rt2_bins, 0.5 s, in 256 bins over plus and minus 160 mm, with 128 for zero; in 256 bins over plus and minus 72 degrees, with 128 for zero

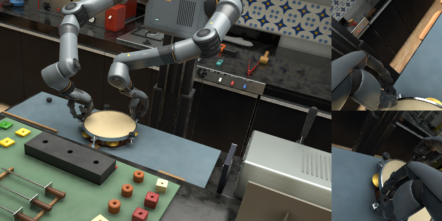R 500 -236 82, -1 0 -100, -77 64 1, 20, tips 17 29 124, 25 65 125, 6 66 125, -13 40 67. L 373 -34 80, 0 1 -100, 88 -48 -1, 23, tips 17 -26 124, 25 -64 124, 6 -66 124, -13 -42 57. Base. Camera 1590 373 815, -85 -20 -48, -30 94 14

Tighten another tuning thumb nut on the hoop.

0 127 129 127 127 127 32 245 129 134 127 128 126 127 128 125 127 128 128 124 125 126 127 127 127 238 171 128 133 127 128 125 129 128 126 128 128 129 134 128 128 128
